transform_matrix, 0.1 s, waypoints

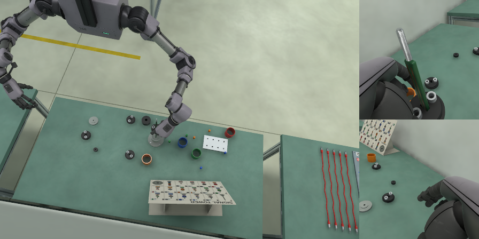R 421 -290 237, -21 37 -91, 86 50 0, 96, tips 15 -12 123, 26 105 124, 5 106 125, -16 106 122, -40 102 103. L 464 404 194, -20 -32 -93, -88 47 3, 36, tips 16 -9 124, 23 -76 126, 5 -44 63, -12 -43 56, -28 -40 51. Base. Camera 954 481 1452, -42 3 -91, -15 98 10
right matrix: -0.456 0.865 -0.210 0.421 0.783 0.502 0.366 -0.290 0.422 0.003 -0.906 0.237; gripper: 0.096; thumb: 0.015 -0.012 0.123; index: 0.026 0.105 0.124; middle: 0.005 0.106 0.125; ring: -0.016 0.106 0.122; little: -0.040 0.102 0.103
left matrix: -0.422 -0.884 -0.201 0.464 -0.826 0.466 -0.318 0.404 0.374 0.032 -0.927 0.194; gripper: 0.036; thumb: 0.016 -0.009 0.124; index: 0.023 -0.076 0.126; middle: 0.005 -0.044 0.063; ring: -0.012 -0.043 0.056; little: -0.028 -0.040 0.051
base: 0.000 0.000 0.000

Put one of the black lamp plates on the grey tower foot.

right matrix: -0.455 0.866 -0.206 0.421 0.782 0.499 0.372 -0.290 0.426 0.008 -0.905 0.238
left matrix: -0.423 -0.885 -0.197 0.464 -0.828 0.465 -0.312 0.403 0.367 0.031 -0.930 0.120; gripper: 0.020; thumb: 0.018 -0.032 0.121; index: 0.021 -0.054 0.120; ring: -0.012 -0.042 0.056; little: -0.027 -0.040 0.051
